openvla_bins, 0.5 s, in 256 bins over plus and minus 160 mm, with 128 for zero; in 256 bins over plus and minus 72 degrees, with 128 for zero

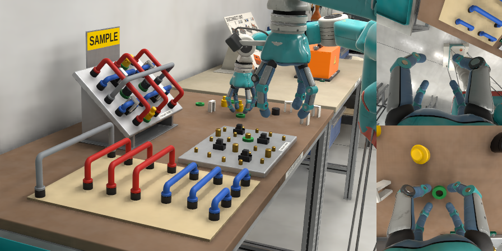R 179 -59 1876, -3 96 28, 37 27 -89, 45, tips 0 -29 123, 30 0 123, 0 29 123, -29 0 123. L 159 -33 942, -3 96 28, -69 -22 69, 70, tips 0 42 123, 41 0 123, 0 -41 123, -41 0 123. Base. Camera 477, 3 -96 -27

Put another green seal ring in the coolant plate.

128 134 130 128 128 128 91 128 128 128 128 128 128 128 128 128 128 128 128 128 128 128 128 128 128 141 128 128 128 128 128 128 128 128 128 128 128 128 128 128 128
